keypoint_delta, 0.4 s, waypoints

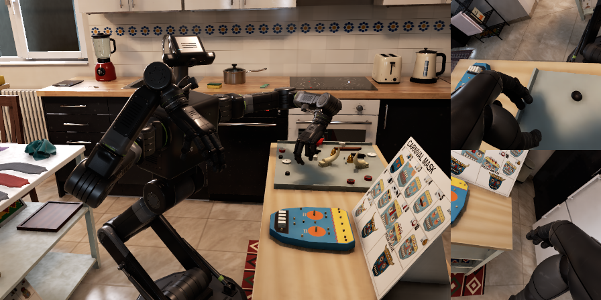R -66 361 921, 0 100 0, 83 0 -56, 96, tips 15 -12 123, 21 106 124, 4 106 125, -13 107 122, -28 104 102. L 288 561 1413, 1 100 -1, 79 0 62, 39, tips 15 -19 125, 24 -74 125, 6 -73 125, -10 -40 66, -22 -40 59. Base. Camera 651, -1 34 94, 100 3 0

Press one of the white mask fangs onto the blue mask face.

R500499500 L535507591506501470490501535t500500500i500500500m500500500r500501500l500500500 B500500500
